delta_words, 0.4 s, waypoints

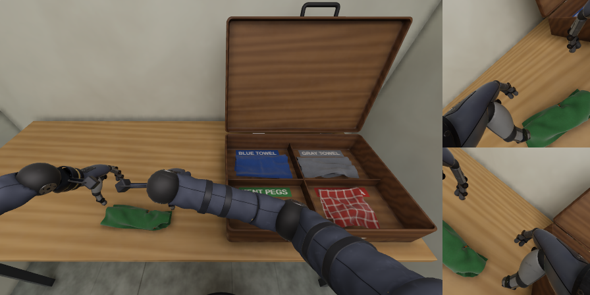R -155 534 318, -6 100 -2, -4 2 100, 78, tips 15 0 125, 24 93 125, 6 93 125, -10 40 66, -21 39 60. L -370 534 332, 5 100 -3, -13 -3 -99, 78, tips 15 0 124, 23 -93 125, 6 -93 125, -10 -40 66, -21 -39 59. Base. Head 0 45. Camera 686, 0 71 71, 100 0 0

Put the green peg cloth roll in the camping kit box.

R left 45 down 32 near 29 tipaway 0 close 1t500500500i500500500m500500500r500500499l500500500 L left 47 down 32 near 21 tipaway 0 close 1t500500500i500500500m500500500r500500500l500500500 B500500500
